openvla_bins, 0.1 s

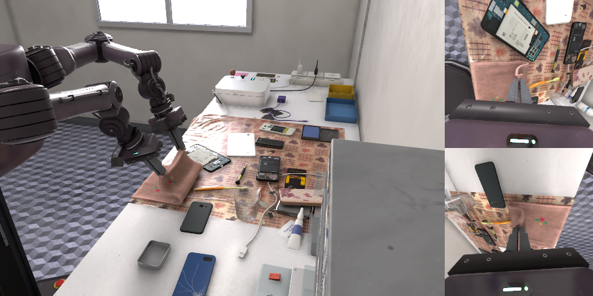R -181 67 1047, 46 65 60, -88 23 42, 3. L -139 -7 1180, 38 86 35, 88 -22 -42, 3. Camera 670, -1 -87 -49

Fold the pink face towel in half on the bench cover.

117 133 135 126 130 128 6 118 134 135 127 129 127 0
